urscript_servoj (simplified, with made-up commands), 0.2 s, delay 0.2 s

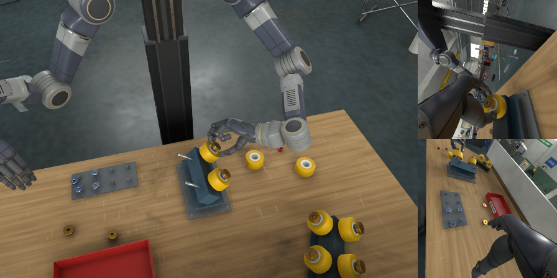R joints 69 44 -19 76 56 -114 -74, 389 -491 153, 0 1 -100, 71 70 0, 96, tips 15 -12 123, 21 106 124, 4 106 125, -13 107 122, -28 104 102. L joints 34 50 -65 63 111 -104 -140, 425 59 124, -1 -71 -70, 90 30 -32, 38, tips 16 -21 124, 23 -73 126, 7 -74 126, -10 -40 65, -22 -39 58. Torso joints 663. Base. Camera 1010 -122 870, -63 16 -76, 25 97 0
right: servoj([1.2130, 0.7641, -0.3365, 1.3341, 0.9793, -1.9834, -1.2974])
right: rq_move(0)
right: set_thumb([0.015, -0.012, 0.123])
right: set_index([0.021, 0.106, 0.124])
right: set_middle([0.004, 0.106, 0.125])
right: set_ring([-0.013, 0.107, 0.122])
right: set_little([-0.028, 0.104, 0.102])
left: servoj([0.5872, 0.8656, -1.1373, 1.0989, 1.9367, -1.8196, -2.4429])
left: rq_move(155)
left: set_thumb([0.016, -0.021, 0.124])
left: set_index([0.023, -0.073, 0.126])
left: set_middle([0.007, -0.074, 0.126])
left: set_ring([-0.010, -0.040, 0.065])
left: set_little([-0.022, -0.039, 0.058])
set_torso([0.663])
set_base([0.000, 0.000, 0.0000])

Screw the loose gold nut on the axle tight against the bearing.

right: servoj([1.2134, 0.7628, -0.3370, 1.3331, 0.9783, -1.9816, -1.2996])
left: servoj([0.8298, 0.6254, -1.1258, 1.2469, 1.9693, -1.5697, -1.8255])
left: rq_move(154)
left: set_thumb([0.015, -0.021, 0.124])
left: set_middle([0.006, -0.074, 0.126])
left: set_ring([-0.010, -0.040, 0.066])
left: set_little([-0.022, -0.039, 0.059])
set_torso([0.665])
set_base([0.000, 0.000, -0.0002])
